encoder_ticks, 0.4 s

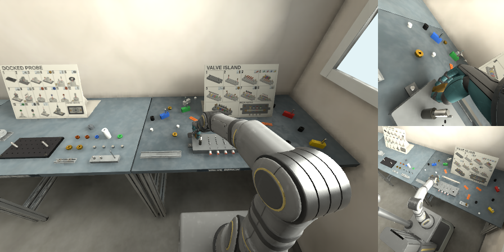R joints 23 3 35 118 1 23 -5, 481 105 41, 0 0 -100, 97 26 0, 17, tips 13 25 104, 18 51 106, 3 58 105. Torso joints 425. Base. Camera 21 156 552, 72 -2 -69, -3 -100 0
2307,2078,2444,3392,2064,2310,1996,17,13,25,104,18,51,106,3,58,105,425,0,0,2048

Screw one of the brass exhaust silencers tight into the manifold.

2255,2077,2426,3395,1848,2324,2315,0,14,43,98,17,37,100,3,51,103,425,0,0,2048
